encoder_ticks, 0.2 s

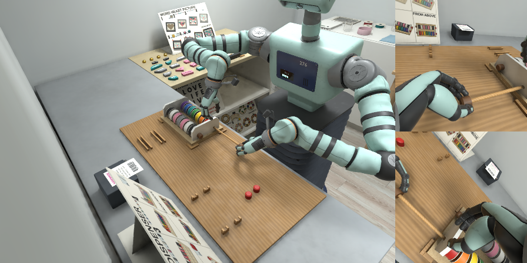R joints 85 56 -59 119 112 -115 118, 458 -109 127, -32 0 -95, 95 -1 -32, 27, tips 13 20 105, 20 59 105, 6 59 105. L joints 46 53 -45 126 65 -64 114, 449 44 53, -16 -75 -64, -97 -1 26, 15, tips 13 -25 104, 20 -52 105, 5 -53 105. Torso joints 193. Base. Camera 985 545 704, -44 -65 -62, -80 60 -6
3014,2681,1373,3400,3321,735,3387,27,13,20,105,20,59,105,6,59,105,2574,2653,1535,3482,2788,1319,3351,15,13,-25,104,20,-52,105,5,-53,105,193,0,0,2048

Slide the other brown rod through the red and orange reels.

2986,2776,1415,3456,3317,757,3337,32,13,16,105,20,62,105,6,62,105,2610,2567,1502,3460,2745,1257,3414,1,13,-39,100,19,-46,103,5,-45,102,193,0,0,2048
